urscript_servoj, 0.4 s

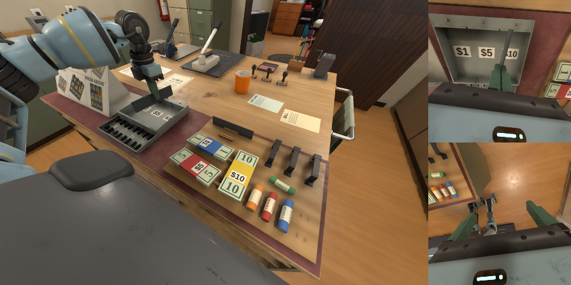R joints 26 127 37 126 137 -90 49, 322 -288 257, 0 0 -100, 0 -100 0, 110. L joints 140 71 -103 89 -83 97 8, 497 493 106, 0 0 -100, -17 -99 0, 2. Torso joints 380. Base. Head 32 49. Camera 191 41 400, 56 35 -75, 52 -85 0
servoj([0.4463, 2.2151, 0.6390, 2.1914, 2.3988, -1.5701, 0.8581]) # right
rq_move(0) # right
servoj([2.4442, 1.2411, -1.8013, 1.5561, -1.4515, 1.6891, 0.1359]) # left
rq_move(251) # left
set_torso([0.380])
set_base([0.000, 0.000, 0.0000])
set_head([0.5511, 0.8505])

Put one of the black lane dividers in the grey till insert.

servoj([0.4507, 2.2166, 0.6422, 2.1867, 2.4027, -1.5756, 0.8569]) # right
servoj([2.5171, 1.2670, -1.8839, 1.4805, -1.4543, 1.6826, 0.1966]) # left
rq_move(254) # left
set_torso([0.378])
set_head([0.5490, 0.8503])
